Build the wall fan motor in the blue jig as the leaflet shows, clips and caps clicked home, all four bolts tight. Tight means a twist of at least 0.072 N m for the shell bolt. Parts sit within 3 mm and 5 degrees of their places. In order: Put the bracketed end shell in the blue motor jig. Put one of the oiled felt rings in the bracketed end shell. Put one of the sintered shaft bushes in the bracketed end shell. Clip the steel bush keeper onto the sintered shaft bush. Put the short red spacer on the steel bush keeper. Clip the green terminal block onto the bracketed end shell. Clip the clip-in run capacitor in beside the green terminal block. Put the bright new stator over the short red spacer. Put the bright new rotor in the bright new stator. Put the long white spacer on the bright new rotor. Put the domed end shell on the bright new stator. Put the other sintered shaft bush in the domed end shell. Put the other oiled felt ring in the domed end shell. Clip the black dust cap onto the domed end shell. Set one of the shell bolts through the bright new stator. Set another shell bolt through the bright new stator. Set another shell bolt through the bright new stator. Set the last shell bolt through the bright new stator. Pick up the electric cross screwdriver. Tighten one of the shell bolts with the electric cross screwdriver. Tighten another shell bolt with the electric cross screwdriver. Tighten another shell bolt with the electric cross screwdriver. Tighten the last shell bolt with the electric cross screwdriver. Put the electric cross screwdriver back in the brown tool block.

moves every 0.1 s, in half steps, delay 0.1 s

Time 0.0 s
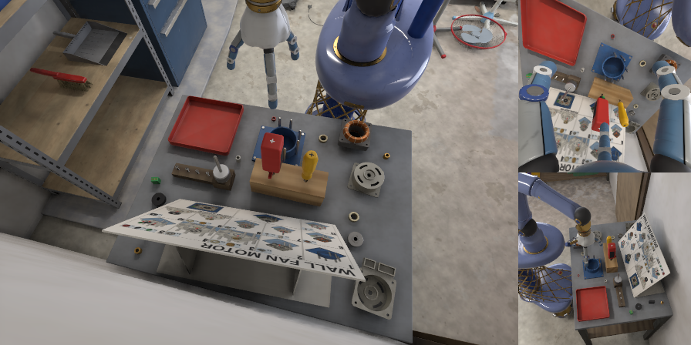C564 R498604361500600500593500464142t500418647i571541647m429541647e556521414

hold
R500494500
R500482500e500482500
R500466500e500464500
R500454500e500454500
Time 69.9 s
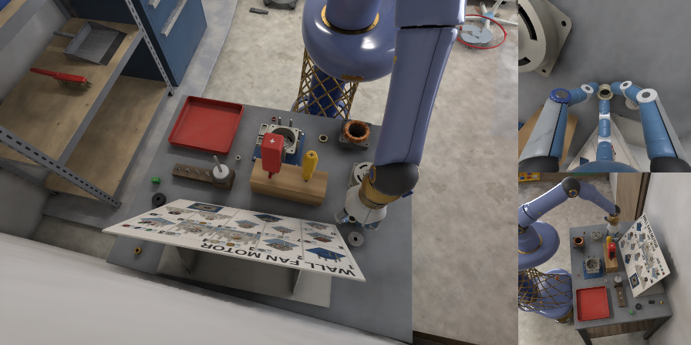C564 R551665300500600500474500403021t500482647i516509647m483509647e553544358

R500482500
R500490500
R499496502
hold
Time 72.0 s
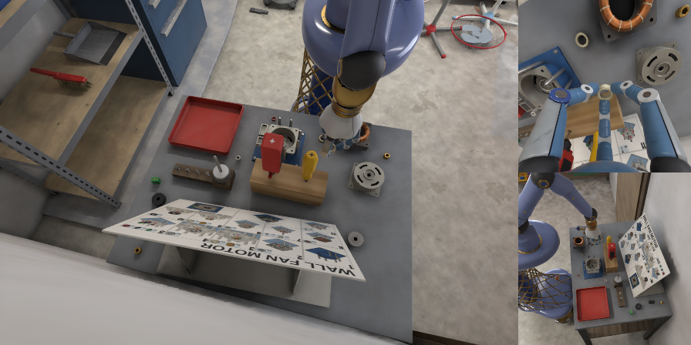C564 R536645342500600500546500411021t500482647i516509647m483509647e539514386

R424486536502464501500
R415490535502464501500
R409498533500466500500
R418522530500476500500
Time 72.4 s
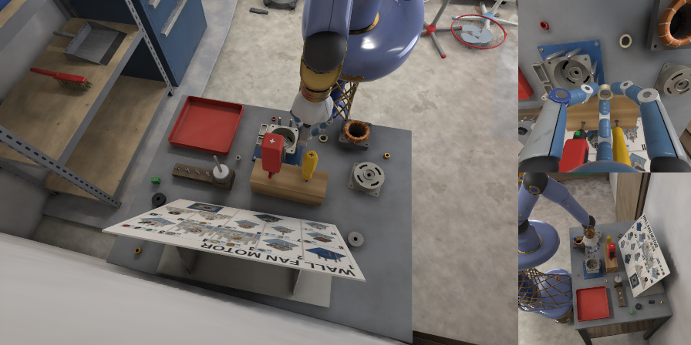C564 R518643351500600500570500429021t500482647i516509647m483509647e527512396

R437542523502484501500
R463544512
R486534503
R499518502
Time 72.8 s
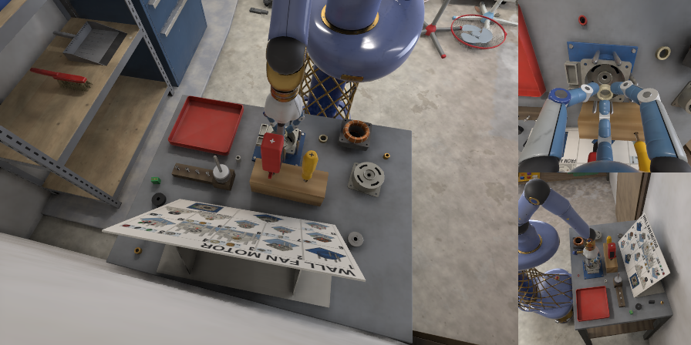C564 R507649354501600501577500436021t500482647i516509646m483509647e520517394

R502506501
hold
hold
hold
R502502501499500502500
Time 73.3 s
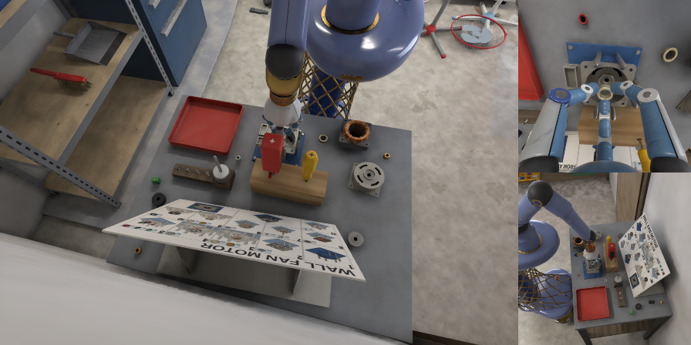C564 R507652355500600500577500436021t500482647i516509646m483509647e519518393

R503504502
R503512502499500502500
R502520501t500503499i497499499m502499499
R501522498
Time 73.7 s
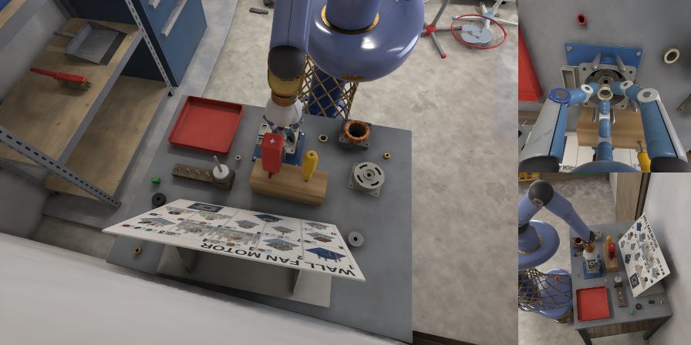C564 R508654355499600500577501436021t500482647i516509647m483509647e520518392

R500518500
R500510500
hold
R500500500
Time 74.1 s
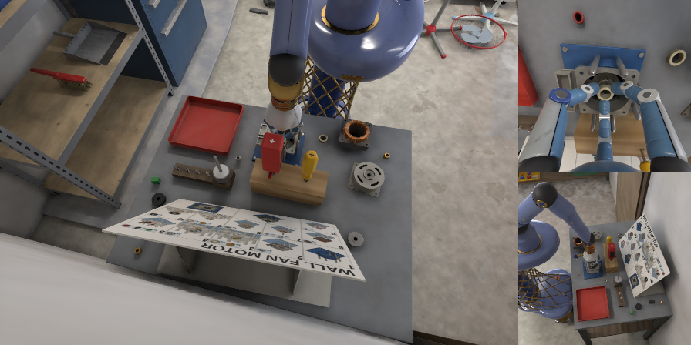C564 R508657355499600500577501436021t500482647i516510647m483510647e519521389

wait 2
Rt500501499i499499499m501499499
Rt500499500i499500500m501500500
Ri501500500m499501500
Rt500498500i502501500m498501500
